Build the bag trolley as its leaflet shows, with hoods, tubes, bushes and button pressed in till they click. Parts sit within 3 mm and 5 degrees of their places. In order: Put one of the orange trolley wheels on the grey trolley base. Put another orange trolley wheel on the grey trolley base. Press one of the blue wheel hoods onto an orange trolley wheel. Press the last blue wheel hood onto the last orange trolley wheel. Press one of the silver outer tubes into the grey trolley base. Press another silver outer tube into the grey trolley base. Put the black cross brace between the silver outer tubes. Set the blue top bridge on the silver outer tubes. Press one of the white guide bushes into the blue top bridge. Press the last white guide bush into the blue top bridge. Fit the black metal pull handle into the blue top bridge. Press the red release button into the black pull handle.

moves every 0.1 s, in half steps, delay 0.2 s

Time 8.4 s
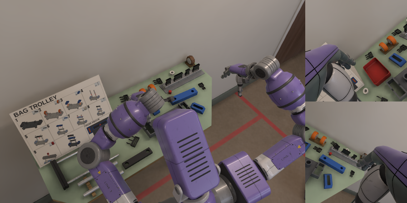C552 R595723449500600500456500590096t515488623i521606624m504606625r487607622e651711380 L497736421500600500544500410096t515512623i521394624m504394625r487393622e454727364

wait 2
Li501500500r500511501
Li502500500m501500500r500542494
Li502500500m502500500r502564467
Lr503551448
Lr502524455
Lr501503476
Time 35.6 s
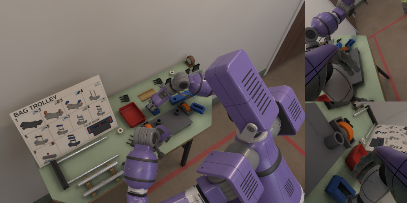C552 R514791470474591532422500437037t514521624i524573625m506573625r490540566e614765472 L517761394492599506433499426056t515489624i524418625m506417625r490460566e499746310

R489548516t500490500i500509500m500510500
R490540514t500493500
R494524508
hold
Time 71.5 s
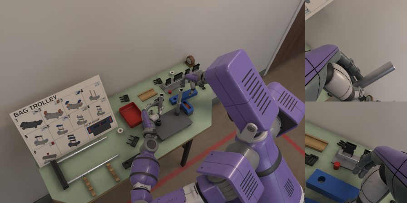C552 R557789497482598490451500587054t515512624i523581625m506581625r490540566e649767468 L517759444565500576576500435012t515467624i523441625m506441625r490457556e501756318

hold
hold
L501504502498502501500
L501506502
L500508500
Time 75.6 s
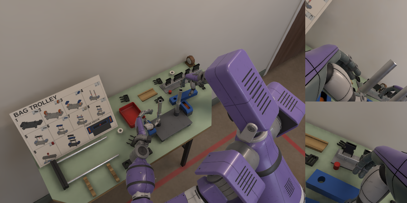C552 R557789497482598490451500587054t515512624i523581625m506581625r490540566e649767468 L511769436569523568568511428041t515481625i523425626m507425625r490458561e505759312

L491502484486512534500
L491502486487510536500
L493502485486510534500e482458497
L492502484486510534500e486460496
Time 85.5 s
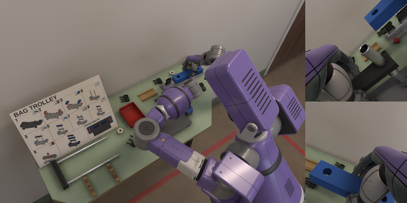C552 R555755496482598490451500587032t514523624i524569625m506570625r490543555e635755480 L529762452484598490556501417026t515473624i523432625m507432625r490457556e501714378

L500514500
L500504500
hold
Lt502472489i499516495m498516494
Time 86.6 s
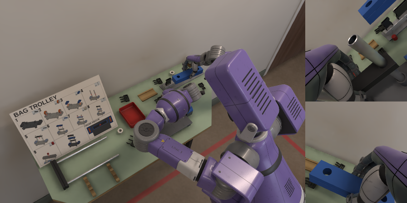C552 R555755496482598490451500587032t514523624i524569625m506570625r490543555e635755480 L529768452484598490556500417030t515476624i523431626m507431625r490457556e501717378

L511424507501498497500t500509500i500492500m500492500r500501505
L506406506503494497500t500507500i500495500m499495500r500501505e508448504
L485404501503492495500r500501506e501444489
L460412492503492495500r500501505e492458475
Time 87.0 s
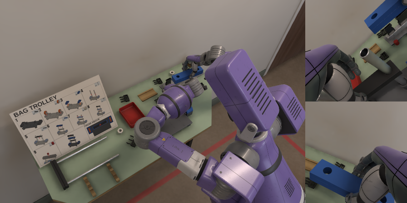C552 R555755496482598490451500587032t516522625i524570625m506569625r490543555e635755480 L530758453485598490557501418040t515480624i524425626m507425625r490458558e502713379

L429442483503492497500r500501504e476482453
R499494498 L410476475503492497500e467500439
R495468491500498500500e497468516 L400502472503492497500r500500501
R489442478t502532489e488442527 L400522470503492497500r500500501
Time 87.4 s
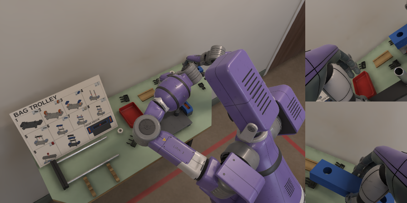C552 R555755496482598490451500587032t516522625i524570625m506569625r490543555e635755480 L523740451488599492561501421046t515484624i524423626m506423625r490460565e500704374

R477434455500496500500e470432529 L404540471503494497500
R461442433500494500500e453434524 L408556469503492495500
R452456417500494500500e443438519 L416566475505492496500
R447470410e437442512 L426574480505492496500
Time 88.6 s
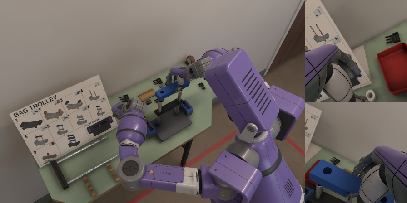C552 R531737454483598489444499583032t516522624i524570625m506569625r490543555e605720485 L472779437499600498574500433046t515484624i524423626m506423625r490460566e490727345

L499532496502498499500
L500508500
hold
hold
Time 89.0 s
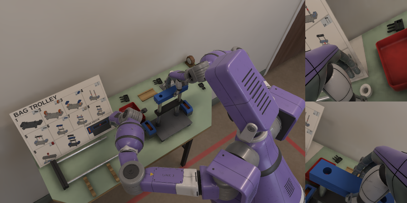C552 R530741453483598488443500582032t516522624i524569625m506569625r490543555e606720486 L469791436500600500576500435046t515484624i524423626m506423625r490460566e491734345

R500502500
R501504502498498501500
R499506503498496501500
R499508503
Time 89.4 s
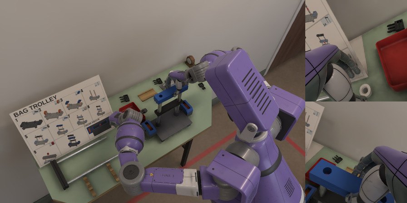C552 R530741453483598488443500582032t516522624i524569625m506569625r490543555e606720486 L469792436500600500576500435046t515484624i524423626m506423625r490460566e491734344

R500510500
R499512498
R500512500
R500512500
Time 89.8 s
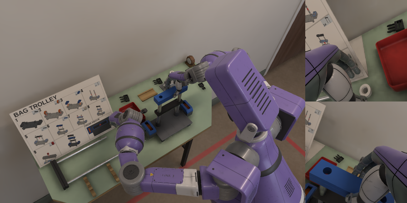C552 R530743453483598487442500581032t516522624i524569625m506569625r490543555e607721486 L469792436500600500576500435046t515484624i524423626m506423625r490460566e491734345

R500510500
R500510500
R501510502
R499510503
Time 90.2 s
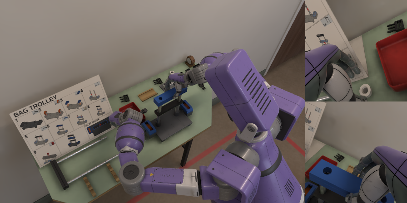C552 R530745453483598487442500581032t516522624i524569625m506569625r490543555e608723486 L469792436500600500576500435046t515484624i524423626m506423625r490460566e491734345

R498510501
R500508500
R500500500
hold
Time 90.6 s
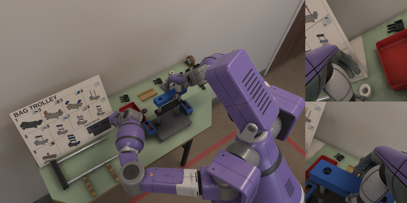C552 R530747454482598487442500581032t515522624i524569625m506569625r490543555e608724486 L469791436500600500576500435046t515484624i524423626m506423625r490460566e491734345

hold
R500500500
hold
Rt501532489m500485494
Rt500518495i499491498m500491497
Rt500502500i500499500m500499500
R500498500t500499500i500501500m500501500
R502496499t500499500i500502500m500502500
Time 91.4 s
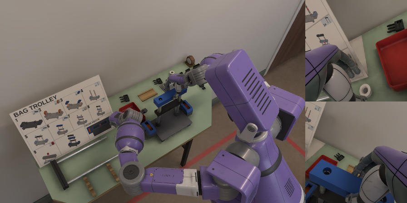C552 R530747454483598487442500581033t515522624i524569625m506569625r490543555e608724486 L469792436500600500576500435046t515484624i524423626m506423625r490460566e491734345

R503484501t500499500i500502500m500502500
R506462506t500498500i500503500m500502500
R509446522499504498500t500493500i500507500m500507500r500499503e515454506
R516440549501510496500i500507500m500508500r500497506e530440507
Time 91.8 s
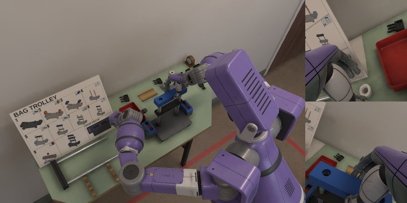C552 R530744454483598487442500581038t515519625i524572626m506572626r490543555e608723486 L469792436500600500576500435046t515484624i524423626m506423625r490460566e491734345

R518456574503514495500t500496500r500498508
R515496590503514495500r500498506
R509536598502514493500r500500505
R509552596502516493500
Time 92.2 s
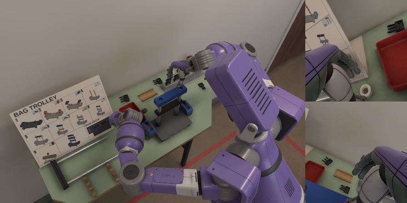C552 R533734463484598489447501585051t515513625i524579626m506579626r490540561e613714487 L469791436500600501576501435046t515484624i524423626m506423625r490460566e491734344

R507556592503516495500
R508560594505516496500
R505560593504516494500
R504560589503514495500
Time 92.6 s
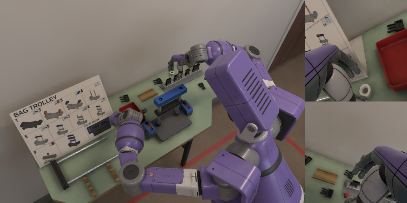C552 R536744484488599491457503590051t515513625i524579626m506580626r490540566e621719489 L469792436500600500576500435046t515484624i524423626m506423625r490460566e491734344

R505560591503514495500
R507558592505516496500
R508560594504516494500
R505558593503514495500
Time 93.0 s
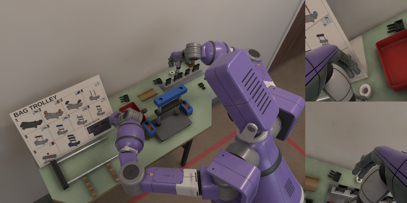C552 R537758507492600495469503595051t515513625i524579626m506580626r490540566e624724489 L469792436500600500576500435046t515484624i524423626m506423625r490460566e491734344

R505560591503514497500
R506566589505516496500
R504574583504516494500
R502580569504514494500e461522490
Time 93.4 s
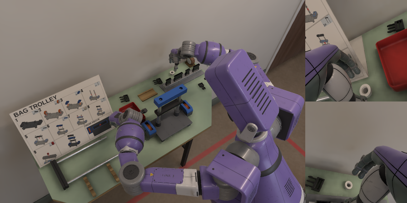C552 R539770525495600496478502598051t515513625i524579626m506580626r490540566e621729488 L469792436500600500576500435046t515484624i524423626m506423625r490460566e491734344

R500578551505512496500e463522489
R499566528503510497500e471522489
R497548509504508499500
R498524501
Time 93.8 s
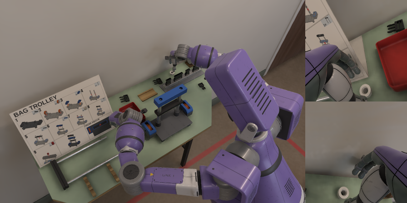C552 R541788541500600499490501599051t515513625i524579626m506580626r490540566e613733486 L469792436500600500576500435046t515484624i524423626m506423625r490460566e491734345

hold
hold
hold
hold
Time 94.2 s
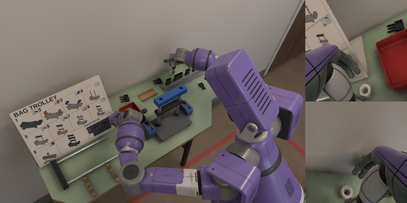C552 R540793542500600500492500600051t515513625i524579626m506580626r490540566e611736485 L469792436500600500576500435046t515484624i524423626m506423625r490460566e491734345

R500518500t500503500i500498500m500497500 L500520500t500499500i500501500m500501500
R504534499498500501500t500504499m500497499 L499538498t500496500i500503500m500502500
R504540499t501514498i499493499m500493498r500500498 L497544499t500499500i500501500m500501500
R502532499t500502500i500498500m500498500r500500501 L497538499
R500520500t500510499i500494499m500494499r500500499 L500522500
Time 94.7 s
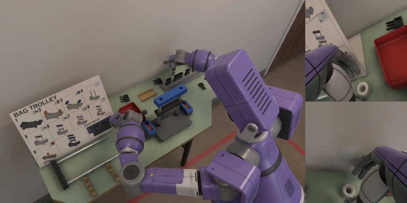C552 R541796542500600500492500600047t515515625i524578626m506578626r490540566e611738484 L469796436500600500576500435044t515483624i524424626m506424625r490460566e491736345

Rt499495501i501502500m500502501r500500501
Ri500502500
hold
Rt500503500i500498500m500497500 Lt500498500i500504500m500503500
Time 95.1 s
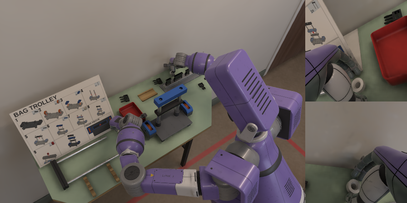C552 R541801542500600500492500600035t515523624i524573625m506573625r490540565e610740484 L469801436500600500576500435043t515483624i524424626m506424625r490460566e492738345

Rt500510500i500491500m500490500 Lt500492500i500509500m500509500
Rt500513500i500489500m500488500 Lt500488500i500513500m500512500
Rt500510500i500489500m500489500 Lt500489500i500506500m500511500
Rt501507498i500497499m500497498 Lt500492500i500506500m500506500
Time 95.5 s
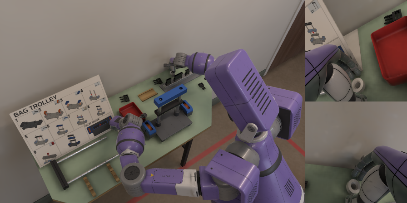C552 R541801542500600500492500600035t515522625i524573625m506572625r490540566e610740484 L469801436500600500576500435038t515481624i524428626m506428625r490460566e492738345

Rt502518494i499493498m500493497r500500497 Lt500497499i500504499m500502499
Rt503529488i498488496m499489494 Lt501486495i499510497m500508496r500500498
Rt503528488i498486495m499487494r500500497 Lt503474490i498514495m499513493r500500497
Rt503527489i498484495m499486494r500500497 Li498512496
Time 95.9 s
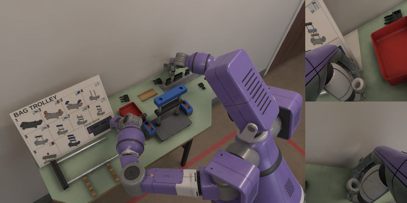C552 R541801542500600500492500600022t515529625i524566625m506565625r490540566e610740484 L469801436500600500576500435022t515473625i524435626m506435626r490460566e492738345

Lt502481494i498509497m500509496r500500497
Rr500500497 Lr500500497
Ri497484495r500501497
Lr500500497
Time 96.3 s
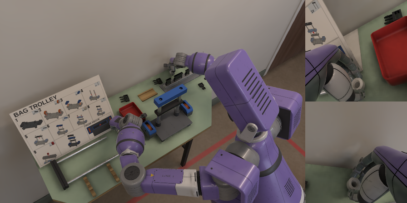C552 R541801542500600500492500600018t515532624i524566625m505564624r490540561e610740484 L469801436500600500576500435019t515471624i524438625m506436625r490460563e492738345

R500496500r500501497 L500496500
R502476499500496500500 L500472500500504500500
R501450497500492500500 L503444501500510500500r500499498
R500428487500486500500r500501499 L515418501500522500500e489456485
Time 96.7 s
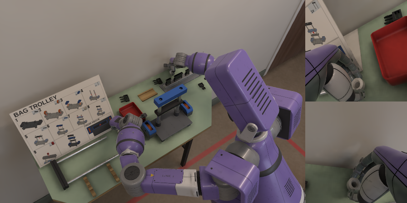C552 R541801542500600500492500600018t515532624i523566625m505564624r490541558e610740484 L469801436500600500576500435020t515472624i523437625m507436625r490460559e492738345

R500420475499480498500e535462516 L528406503500532500500e490448482
R502420455500476500500 L535398505500538500500t502479493i499510497m499510496r500499499
R504432436500474500500 L542400507497538499500t502476491i499511496m499512495
R505446420499472498500 L547400510497538499500t502474490i498513496m499513495r500499499
